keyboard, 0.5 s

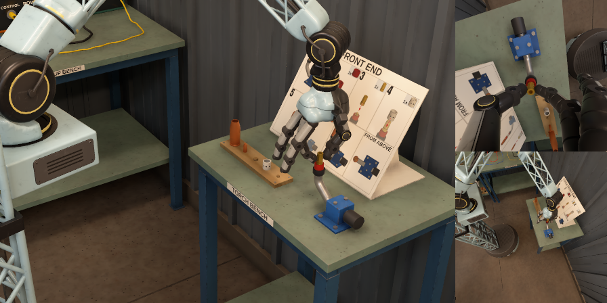R 224 879 1473, 0 100 0, -96 0 -28, 13, tips 0 -20 175, 30 97 176, 0 16 178, -30 95 177. Base. Camera 1880, 0 51 86, 100 -1 0

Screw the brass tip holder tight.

> a13 r26 w15 k2 q6 l1 z18 thumb 0 -10 1 index 0 19 -12 middle 0 12 0 ring 0 18 -10
